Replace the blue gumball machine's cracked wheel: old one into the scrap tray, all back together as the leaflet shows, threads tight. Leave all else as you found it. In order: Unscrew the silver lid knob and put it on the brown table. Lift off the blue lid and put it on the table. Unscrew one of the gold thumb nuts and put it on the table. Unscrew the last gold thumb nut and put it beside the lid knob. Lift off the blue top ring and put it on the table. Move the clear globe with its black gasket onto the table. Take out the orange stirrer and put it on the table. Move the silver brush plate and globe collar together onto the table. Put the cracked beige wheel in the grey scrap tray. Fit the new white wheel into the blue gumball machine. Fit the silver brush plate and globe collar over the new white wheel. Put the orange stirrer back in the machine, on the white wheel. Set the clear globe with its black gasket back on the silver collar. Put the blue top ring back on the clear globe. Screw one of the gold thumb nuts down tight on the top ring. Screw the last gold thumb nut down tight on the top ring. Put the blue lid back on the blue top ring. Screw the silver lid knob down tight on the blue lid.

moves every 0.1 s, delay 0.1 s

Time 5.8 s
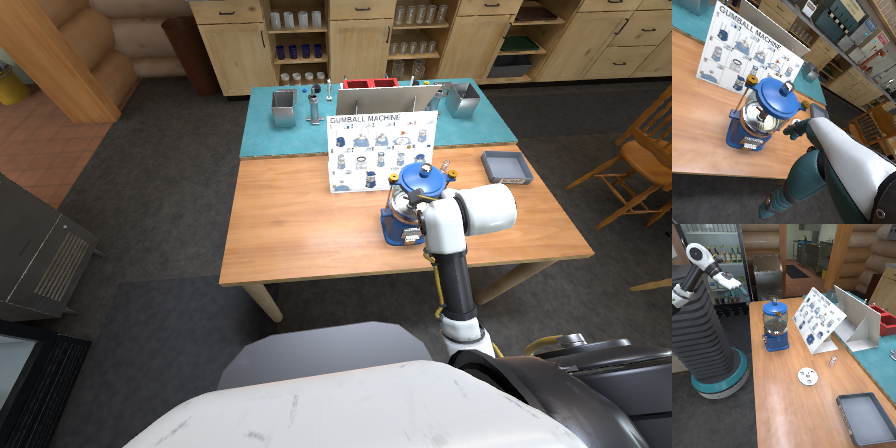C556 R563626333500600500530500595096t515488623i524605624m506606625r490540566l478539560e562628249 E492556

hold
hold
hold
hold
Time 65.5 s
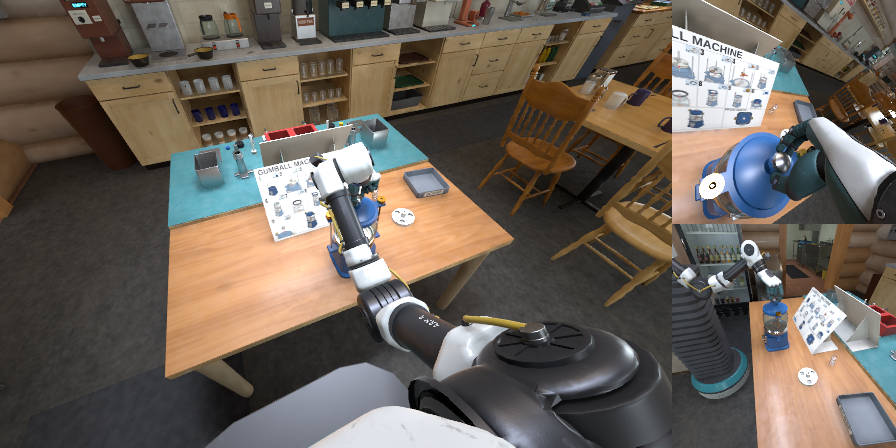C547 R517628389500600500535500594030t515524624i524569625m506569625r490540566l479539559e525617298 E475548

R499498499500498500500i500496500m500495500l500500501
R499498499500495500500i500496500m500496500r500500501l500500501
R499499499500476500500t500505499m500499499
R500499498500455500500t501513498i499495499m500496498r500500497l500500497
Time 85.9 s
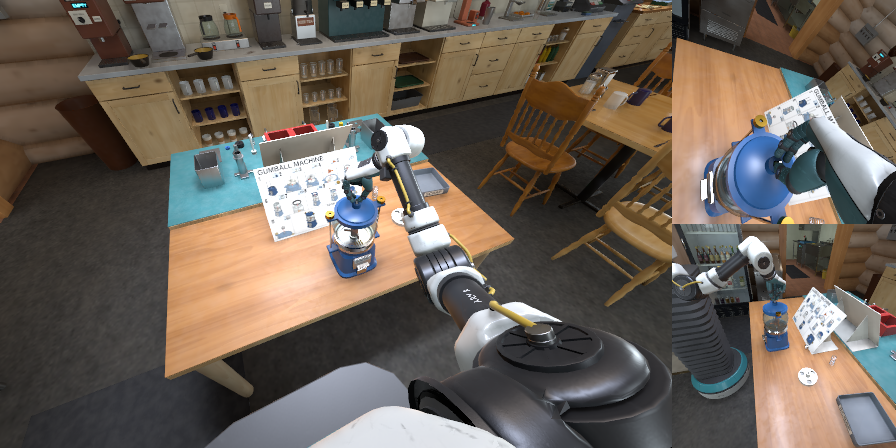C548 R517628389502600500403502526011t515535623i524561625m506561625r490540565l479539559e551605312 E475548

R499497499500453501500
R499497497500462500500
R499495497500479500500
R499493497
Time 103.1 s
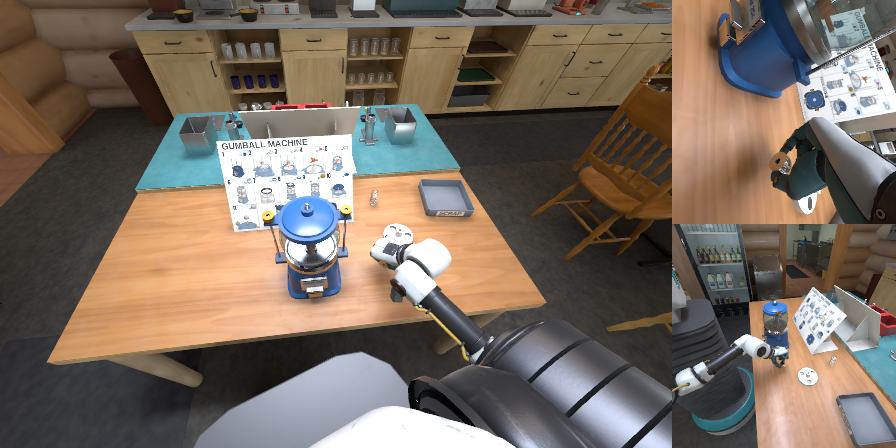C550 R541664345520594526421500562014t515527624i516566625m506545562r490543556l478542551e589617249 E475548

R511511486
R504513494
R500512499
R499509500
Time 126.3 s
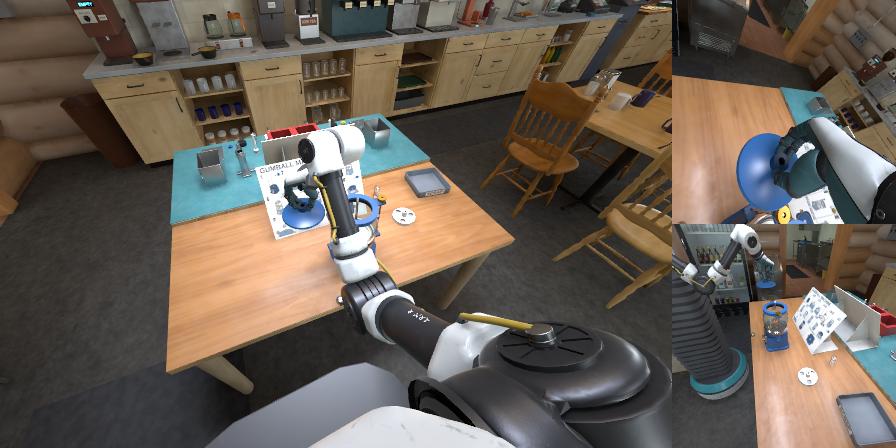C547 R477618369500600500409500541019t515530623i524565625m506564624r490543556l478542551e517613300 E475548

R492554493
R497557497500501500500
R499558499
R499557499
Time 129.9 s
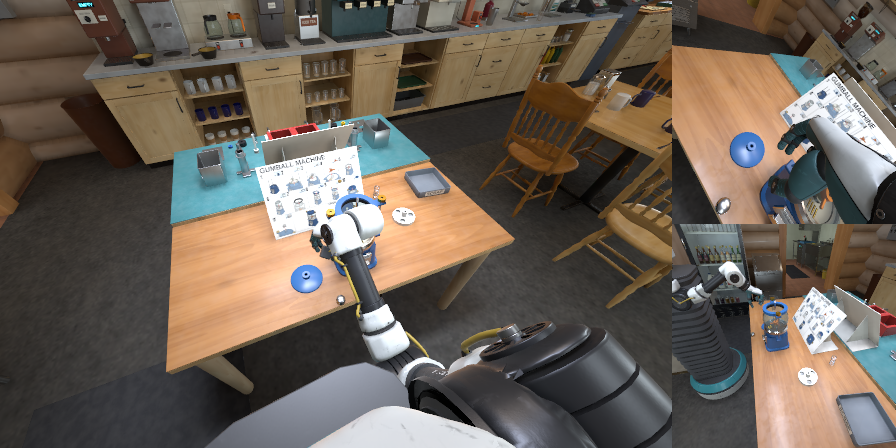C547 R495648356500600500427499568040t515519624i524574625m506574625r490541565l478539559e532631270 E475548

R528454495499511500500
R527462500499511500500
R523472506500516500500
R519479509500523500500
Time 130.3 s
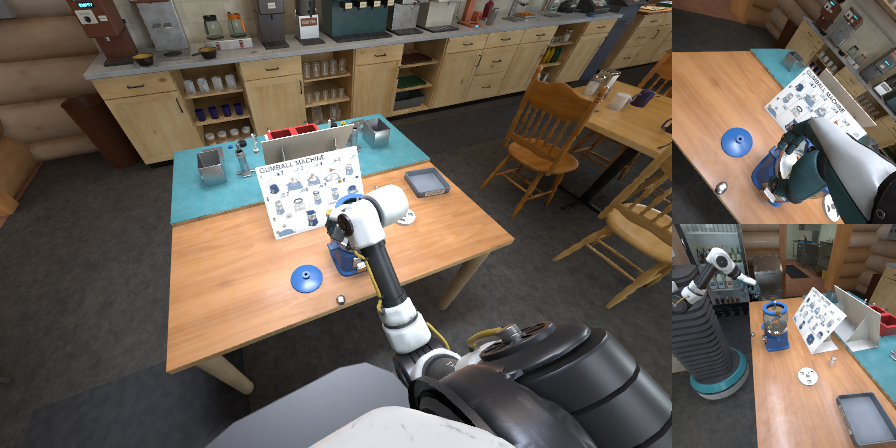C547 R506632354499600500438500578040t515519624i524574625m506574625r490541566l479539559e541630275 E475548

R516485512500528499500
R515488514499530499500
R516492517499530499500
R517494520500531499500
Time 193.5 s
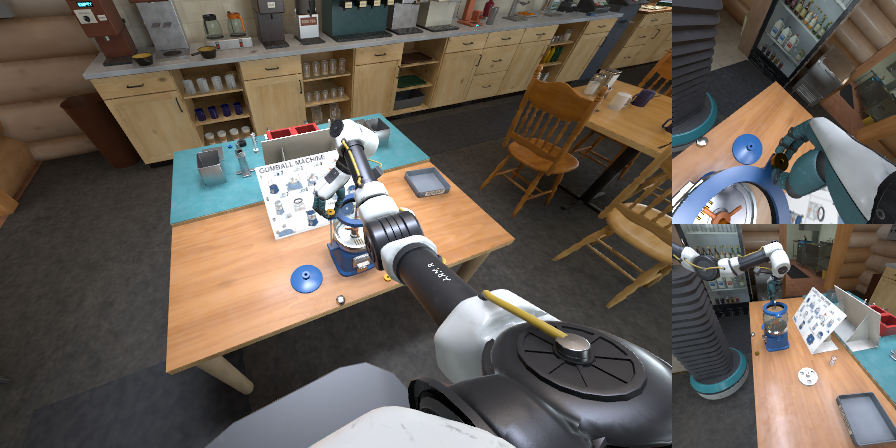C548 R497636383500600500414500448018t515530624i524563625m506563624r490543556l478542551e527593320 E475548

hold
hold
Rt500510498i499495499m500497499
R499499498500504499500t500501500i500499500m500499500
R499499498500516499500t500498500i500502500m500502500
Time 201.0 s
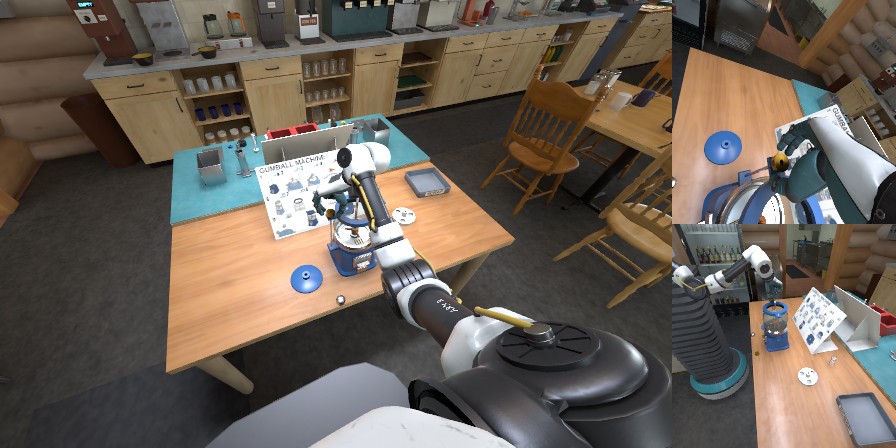C548 R496636383501600499407501537035t515522624i524572625m506571625r490541563l479539557e536612306 E475548

R498498498501562500500r500500502l500500502
R498499499501563500500
R499499499500562499500
R500499499500562499500r500500501
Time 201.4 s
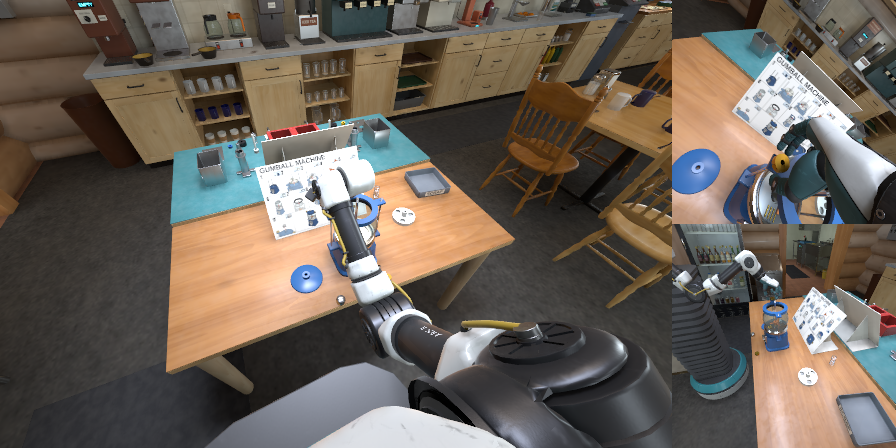C547 R496636383499600500466500594035t515521624i524572625m506571625r490540565l478539559e526621292 E475548

R500498499500562498500
R499498499500563498500
R498498500499563499500
R498498500499562499500
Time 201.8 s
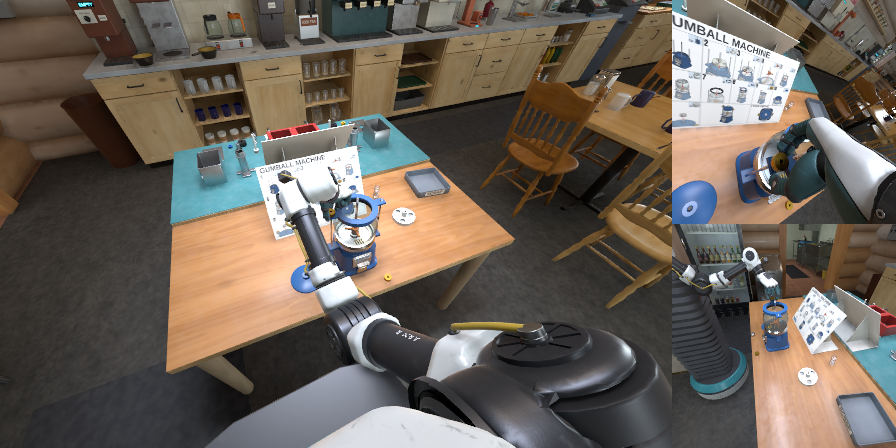C547 R497636383499600500546501589035t515521624i524572625m506571625r490540566l478539559e509618289 E475548

R499498499499562499500
R499497498500556498500
R500497498500548498500
R500497498500530499500
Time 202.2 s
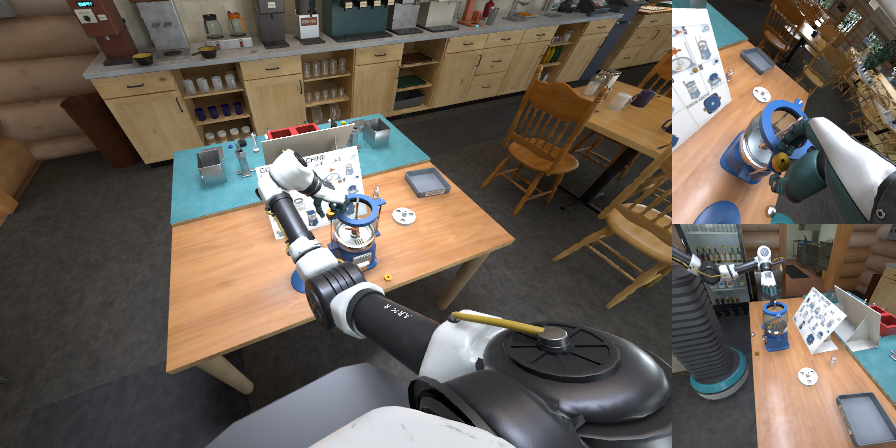C548 R497636383500600500595500530035t515521624i524572625m506571625r490540566l478539559e501605300 E475548

R500497498500514500500
hold
hold
hold
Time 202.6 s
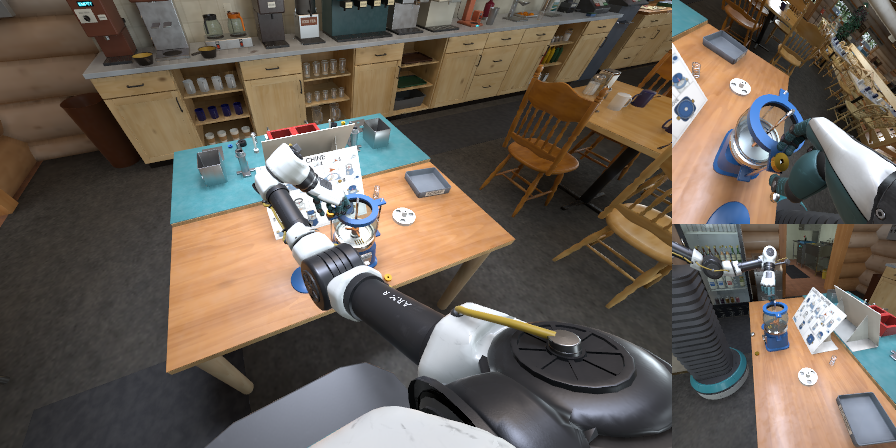C548 R497636383500600500599500511035t515521624i524572625m506571625r490540566l478539559e499598305 E475548

R499498499500499500500t500507501i500493501m500493501
Rt500511501i500490501m500489501
R499499499500498500500t500508500i500492500m500493500
R499499499500498500500t500507499i499496499m500496499r500500499
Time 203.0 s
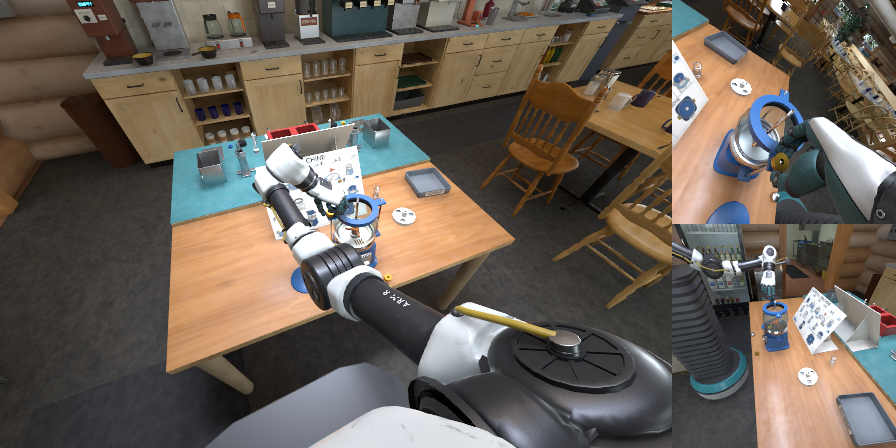C548 R497636383500600500599500512022t515528625i524565626m506565626r490540566l478539559e499598305 E475548

R499499498500498500500t501512496i499495498m500495497r500500497l501500498
R499499498500495500500t502519493i498491497m500492496
R499499499500477500500m499491496r500500497l501500497
R499498499500458500500t501519494i498489497m499490496r500500497
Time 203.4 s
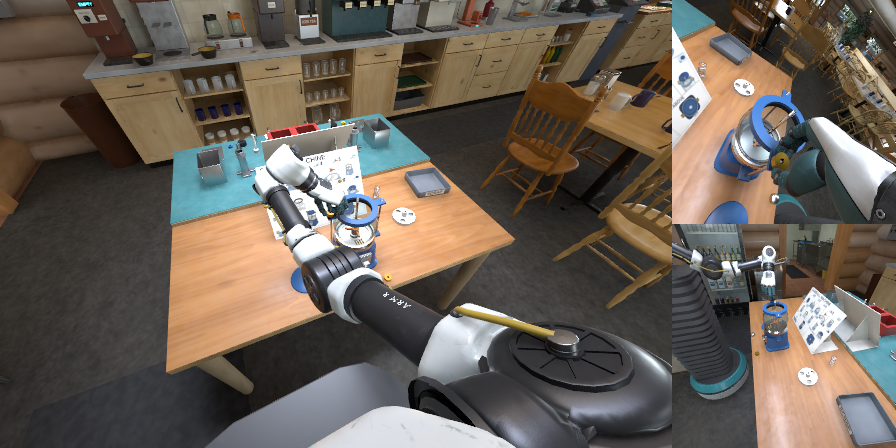C548 R496636383500600500598500518018t516531624i524565625m506564625r490540564l479539557e499599304 E475548

R500498499500444500500r500500497l500500498
R500498499500440500500r500500497l500500498
R500498499501438500500r500500497l500501498
R500498499501438500500
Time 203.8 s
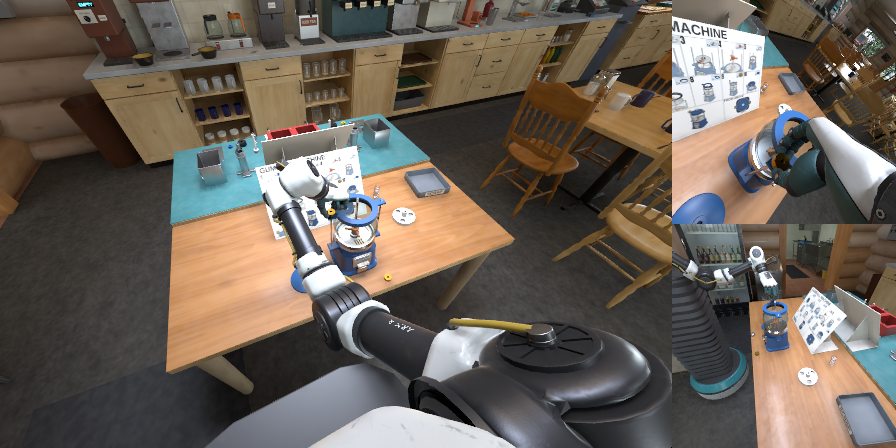C547 R496636383500600499562501579018t515531624i523564625m505563625r490540560l479540555e504612293 E475548

R500498499501438500500r500501497l500501498
R500498500500438500500
R499498500500437500500
R499498499500437500500m501493498r500501499l500501498
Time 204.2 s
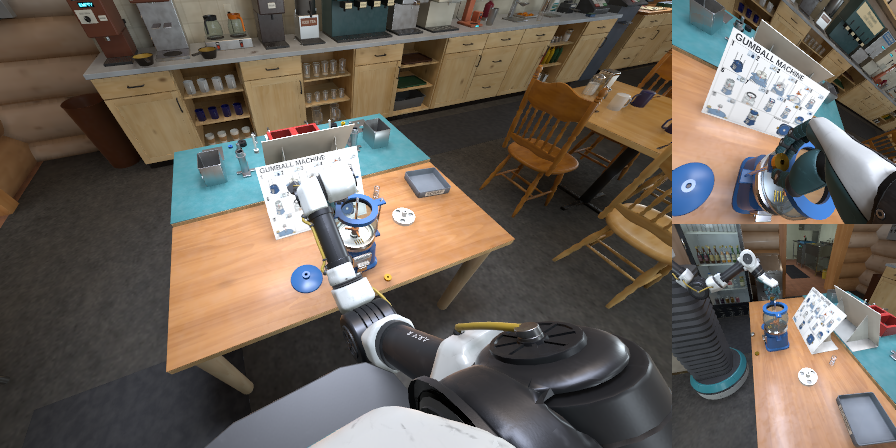C547 R497636383500600499484501599018t515530624i523563625m505562625r490541557l478541552e517620289 E475548

R499498499500437500500
R499498499500438500500
R499498499499438501500i499491497m500492497r499502499
R499498499499438501500
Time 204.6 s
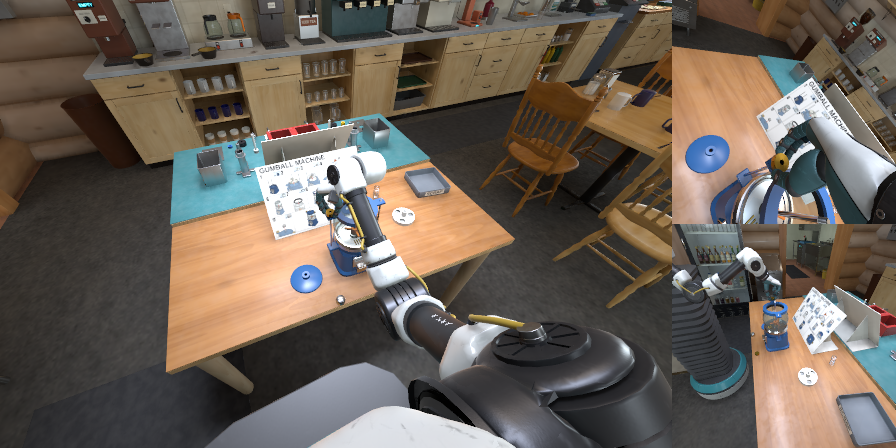C547 R496636383501600501416501554018t515530624i523563625m506562625r490541557l478542551e533618299 E475548

R499498499499440501500
R499498499499444500500
R499498499499450500500
R499498498499457500500
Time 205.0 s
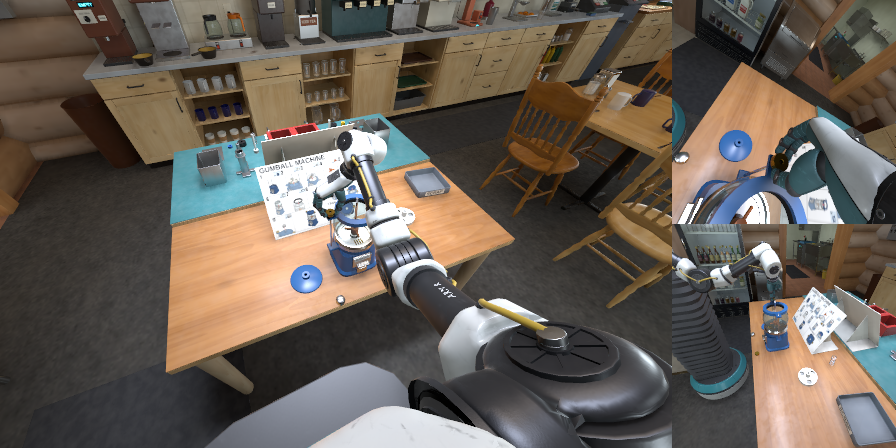C548 R496636383500600501402501479018t516530624i524564625m506562625r490543556l478542551e533604313 E475548

R499498498499468500500
hold
R499498498500494499500
Rt498520493m499494497
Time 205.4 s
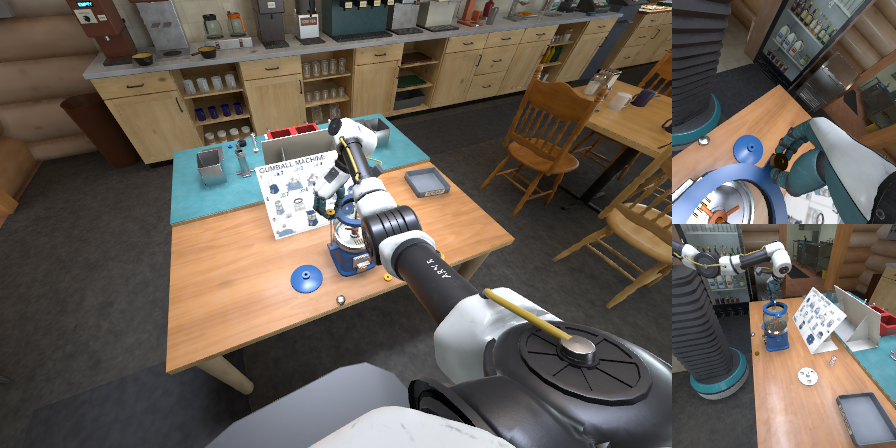C548 R497636383500600500416500446018t517530624i524564625m506562625r490543556l478542551e526590322 E475548

hold
Rt499516495i499492498m500495498
R499498498499501499500t500506498i499497499m501498499
R499498498499503499500t501499500i500501500m501501500
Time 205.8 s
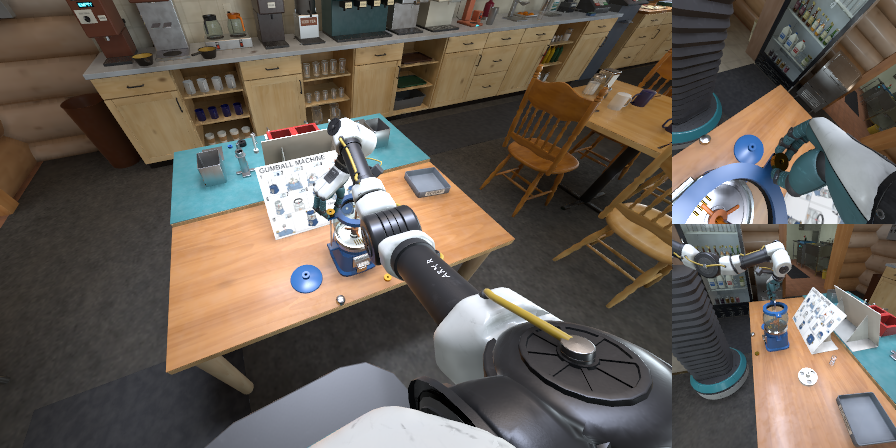C548 R496636383500600501416500445018t516530624i524564625m506562625r490543556l478542551e525590322 E475548

R499499498500516499500t501497500i500503500m500503500
R499499498500530500500t500495500i500505500m500505500
R500499497500540500500t499493500i500508500m500508500r500499502l500499501
R501498497499548500500t498494500i500505500r500498506l501498506
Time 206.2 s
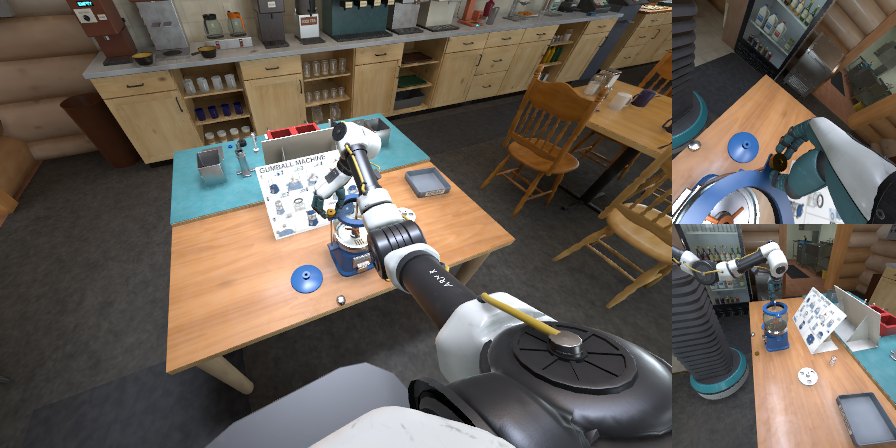C548 R496636383500600500405500468027t516525624i524568625m506566625r490543556l478542551e529597318 E475548

R500499497500556500500t499497500r500499505l500498504
R500499498500561500500t499500500r500499503l501498504
R499498498500562500500i499500500r500498503l501499503
R498498499500562500500r500498504l501499503
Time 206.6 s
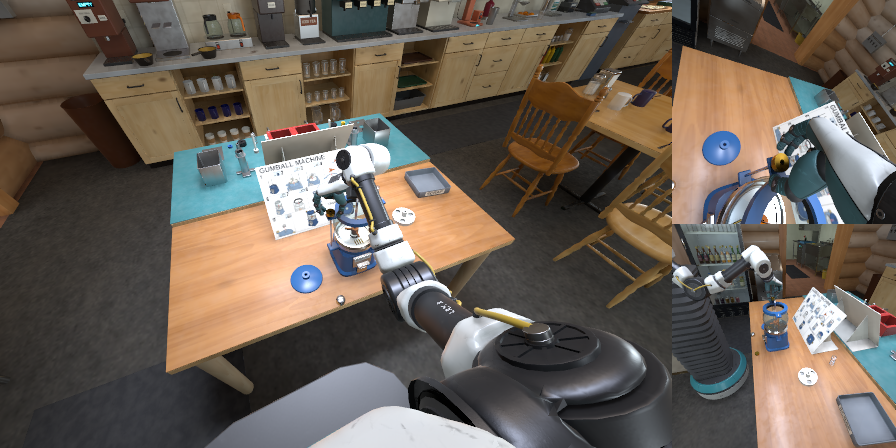C548 R496636383501600499409501541035t515521624i524572625m507571625r490541561l478539556e536613305 E475548

R498498499501562500500
R499499499501562499500l500500502
R500499498500562499500r500501501
R500499498500563499500r500501501
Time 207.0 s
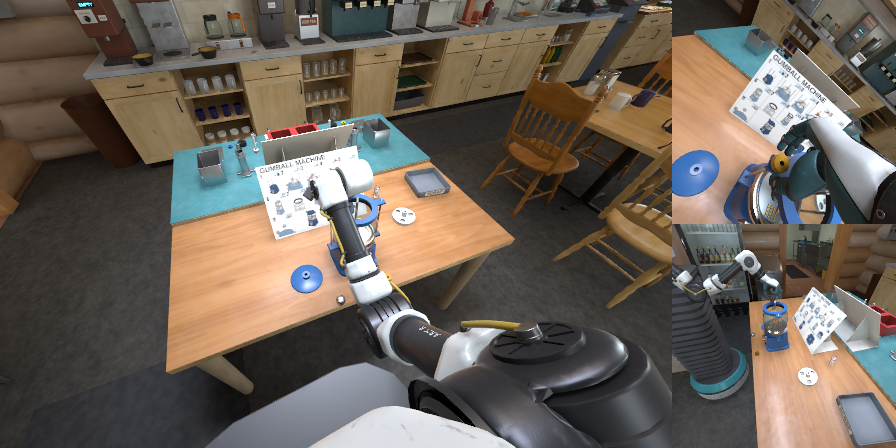C547 R496636383499600500469500595035t515522624i523572625m507571625r490539565l479538559e525621292 E475548

R499499499500563499500r500501501
R498498499499563498500
R498498499499562498500
R498497499499562498500
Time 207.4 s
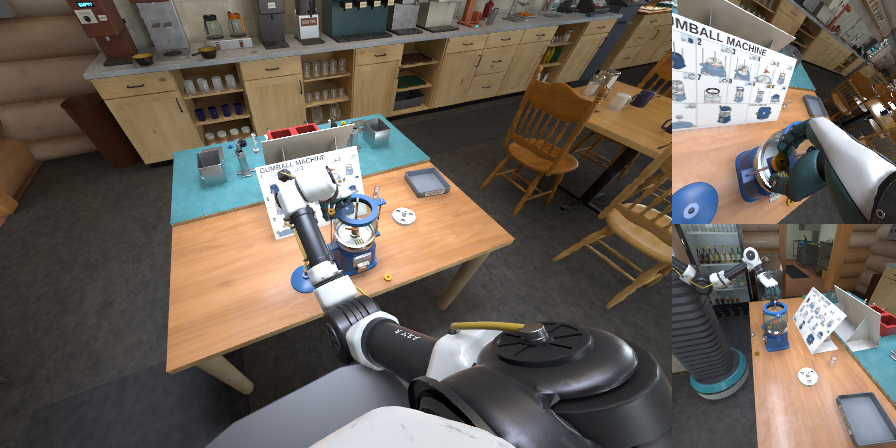C547 R497636383498600500550501587035t515522624i523572625m507571625r490540566l479539559e509617289 E475548

R499498499500562499500
R500496499500555499500
R500497498500544499500
R500497498499527499500
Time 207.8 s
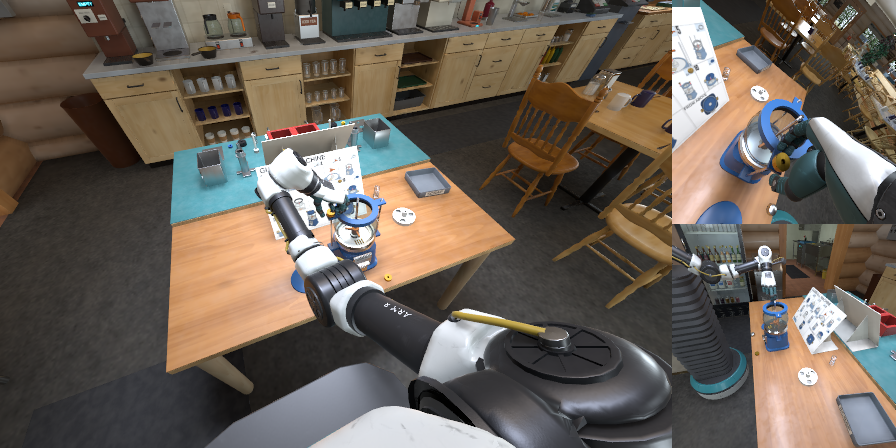C548 R497636383499600501596501528035t515522624i523572625m507571625r490540566l479539559e501604300 E475548

hold
R500497498500502500500
hold
hold
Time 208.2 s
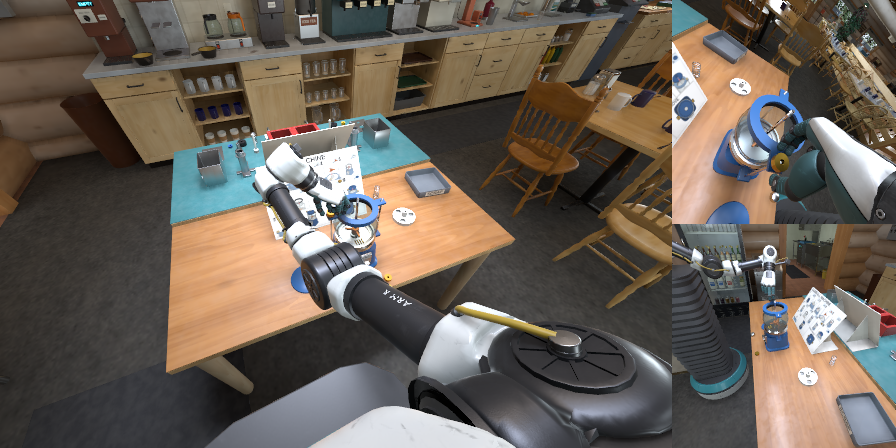C548 R497636383500600500599500511035t515522624i523572625m507571625r490540566l479539559e499598305 E475548

Rt500511500i500489500m500490500
R499499499500499500500t500504500i500498500m500499500
R499499499500498500500t501511498i500495499m500496499r500500498l500501498
R499498498500498500500t500500499i500495500m500495500r500500501l500501500
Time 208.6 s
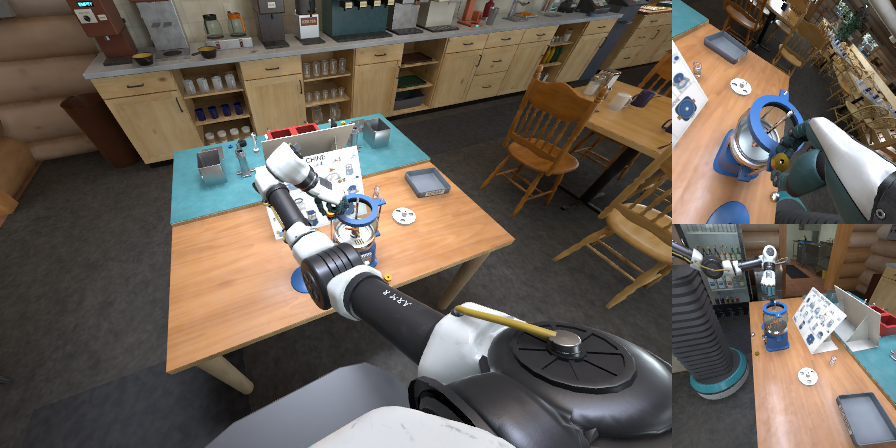C548 R497636383500600500599500512024t515528625i523566626m507567625r490540566l479539559e499598305 E475548

R500498498500498500500t500499500i500495500m500496500r500500501
R500498498500495500500i500501500m500501500r500500501
R499499499500477500500t500508499i500499499m499499499r500500499l501500500
R499499499500456500500t501517495i499496498m499496498r500500497l501500497
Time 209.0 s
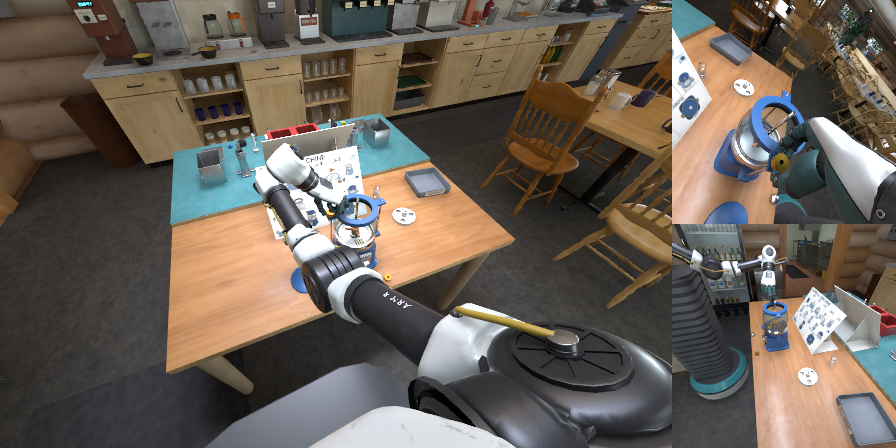C548 R497636383499600500598501518023t515527624i524565625m507565625r490540566l478540559e500599304 E475548

R500499498500442500500t501520494i499492497m499492497
R501498498501439500500t501517495i499491498m500492497r500500497
R501498499501438500500i499490498m500490497r500500497l500500498
R501498499501438500500l500500498
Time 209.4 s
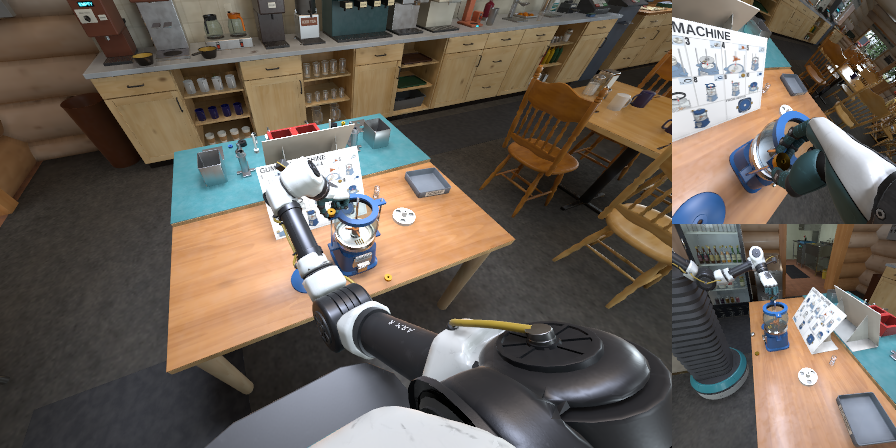C547 R496636383499600499560501580019t516531624i524564625m506565624r490540563l479540556e504613293 E475548

R501498499501437500500t500517494m500491497r500500497l500501498
R501498499501437500500t500518494m500492497r500500497l501501498
R500498499500437500500
R500498500500437500500r500501497l500501498
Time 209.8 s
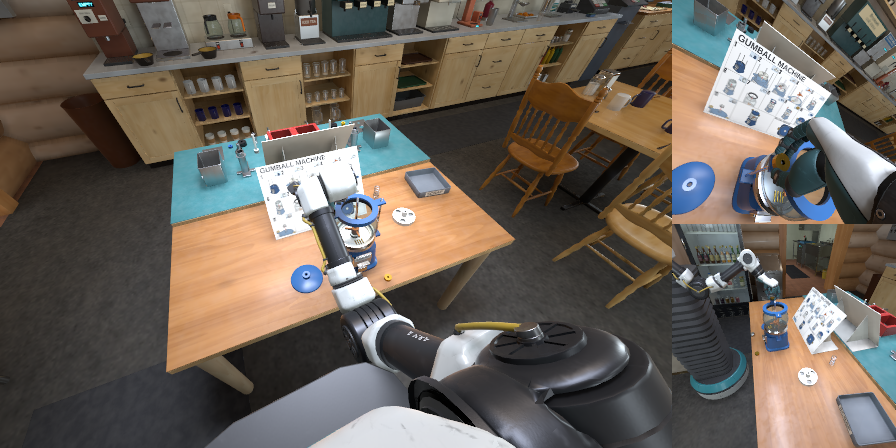C547 R497636383500600500482501598018t516530624i524563625m506564625r490540560l479541554e517620289 E475548

R500498500500437501500
R500498500500437501500
R500498500499438501500i499493497r500501499l500501499
R499498501499438501500
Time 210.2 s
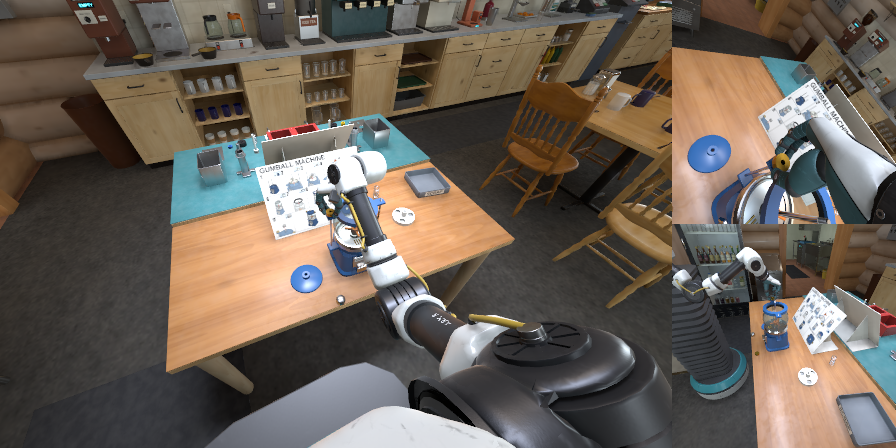C547 R496636383501600500415501552018t516530624i524563625m506564625r490541557l478541552e533617299 E475548

R499498501499441501500
R499498500500444501500t499518494r499501499l500500499
R499498500500450501500
R498498500499458501500
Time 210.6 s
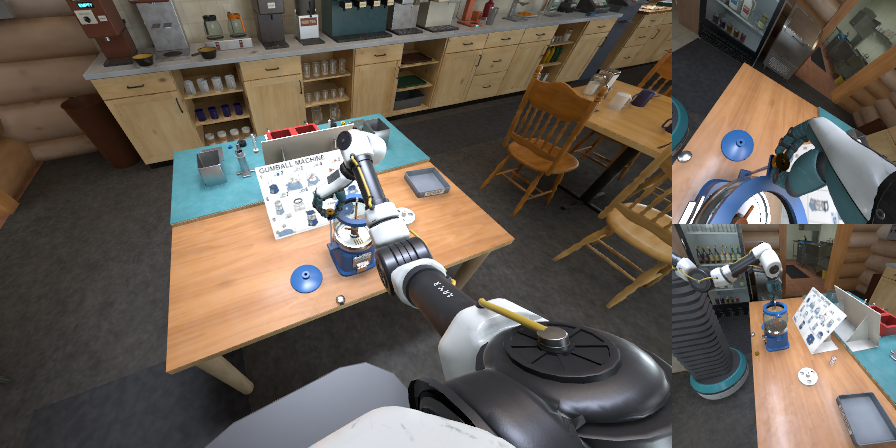C547 R497636383501600501402501478018t517530624i524563625m506564624r490542556l478542551e533604314 E475548

R498498500499470501500
R498498500499484500500
hold
hold
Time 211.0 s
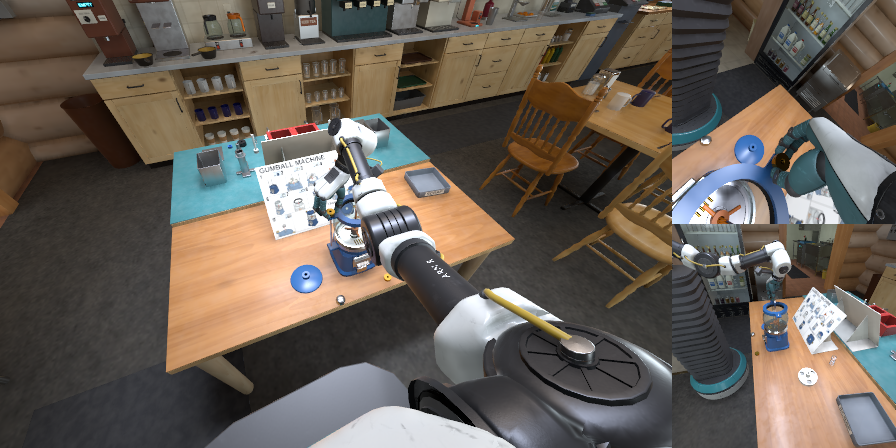C547 R497636383500600500416500446018t517531624i524563625m506564624r489542556l478542551e525590322 E475548

hold
R497498499500501500500t498509498i499496499m500496499
R497498499500504500500t501500500i500499500m500499500
R497499499500517500500t500498500i500502500m500502500
R498499499500530500500t500497500i500505500m500504500
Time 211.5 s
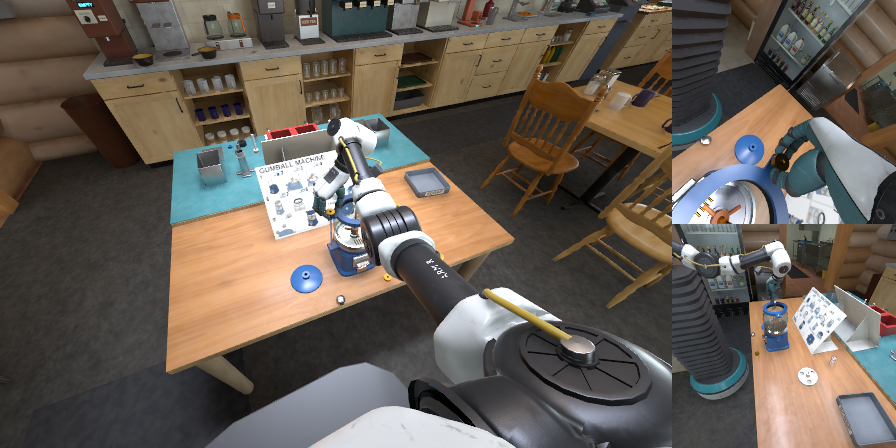C547 R497636383501600500414501448020t518529624i524563625m506564625r489542556l478542551e525590322 E475548

R499499498500539500500t498495500i500507500m500507500r500499502l500499501
R500498497500548501500t498494500r501497503l501497503
R500498497500556501500t498495500r500499506l500498504
R500498497500561501500t499498500i499502501r500499504l501498506
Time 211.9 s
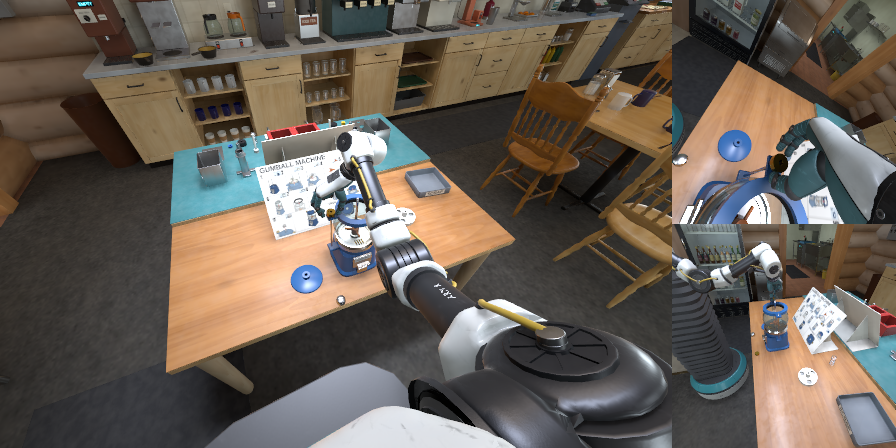C548 R496636383501600500400501501032t516523624i524570625m506570625r490540558l478540553e533605312 E475548

R499497498500562500500t499500500r500500503
R498498499500562500500r500500502l501500504
R498499500500562500500r500500502
R499499499500563500500r500500502
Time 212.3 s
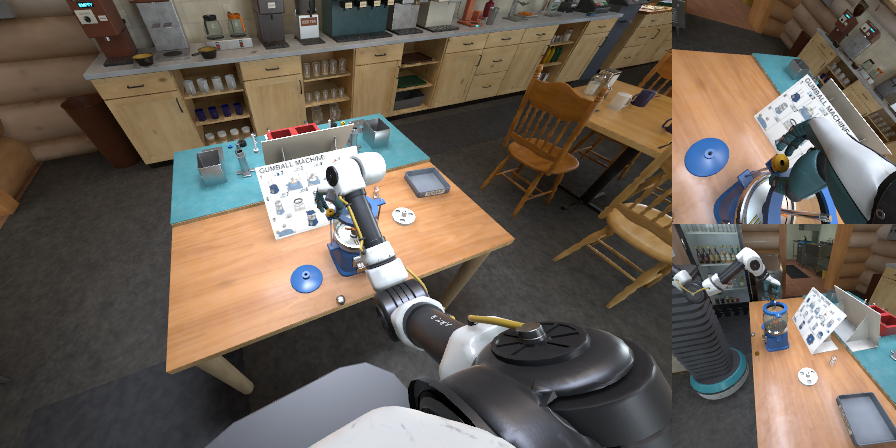C547 R496636383500600499433500575035t515522624i524572626m506571625r490540563l479539558e533618298 E475548

R500499499500562499500r500500502l500500501
R500499499500563498500r500500502
R499499499500562498500r500500502
R499498499500562498500
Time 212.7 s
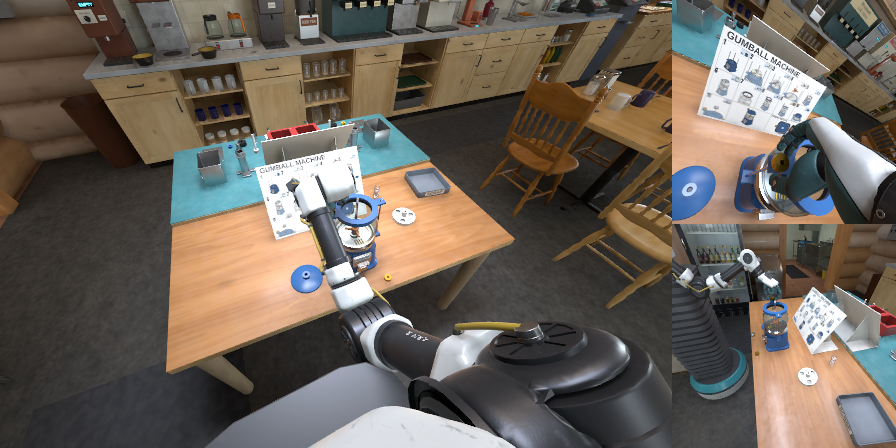C547 R497636383498600499511501599034t515522624i523572626m506571625r490540565l478539559e516620289 E475548

R499498499500563498500
R499498499499563499500
R499498499499561499500
R499497499499554499500
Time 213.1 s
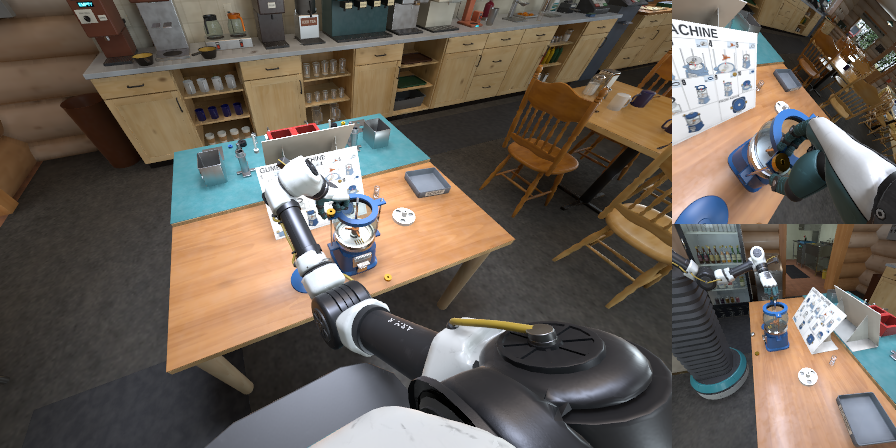C547 R497636383498600500581501559034t515522624i523572626m506571625r490540566l478539559e504612294 E475548

R500496498500544498500
R500497498500527499500
hold
R500498498500503500500
